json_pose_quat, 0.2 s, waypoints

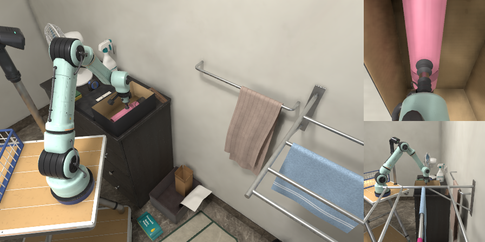R 469 410 86, 0 -1 -100, -85 52 0, 0. Camera 673 -676 1068, 7 69 -72, 99 -10 -1
{"arm": {"position": [0.469, 0.410, 0.086], "rotation": [0.000, 0.489, -0.872, 0.003], "gripper": 0.000}}

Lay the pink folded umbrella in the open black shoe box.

{"arm": {"position": [0.468, 0.411, 0.058], "rotation": [0.000, 0.490, -0.872, 0.008]}}
